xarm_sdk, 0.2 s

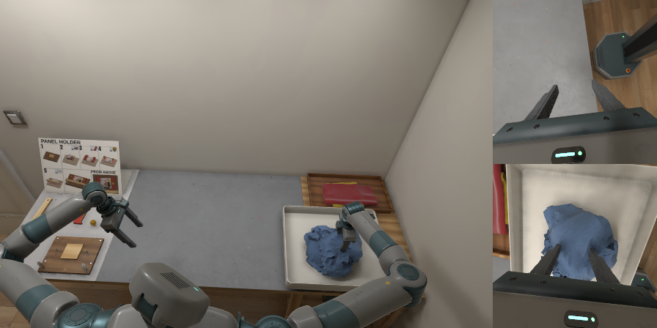R 622 -572 112, 14 -6 -99, -99 -2 -14, 72. L 510 290 245, 1 -34 -94, -100 -1 0, 84. Base. Camera -176 -174 1349, 71 3 -70, 6 -100 2
right.set_servo_cartesian([622.1, -572.3, 112.4, -172.0, -3.8, -89.2])
right.set_gripper_position(475)
left.set_servo_cartesian([509.9, 289.5, 244.7, -179.9, -19.9, -89.2])
left.set_gripper_position(560)
base.move(0.0, 0.0, 0.0)

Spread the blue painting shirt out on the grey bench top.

right.set_servo_cartesian([622.4, -572.1, 105.2, -172.0, -3.8, -89.2])
left.set_servo_cartesian([509.7, 289.6, 244.8, -179.8, -19.8, -89.3])
base.move(0.0, -0.2, 0.0)
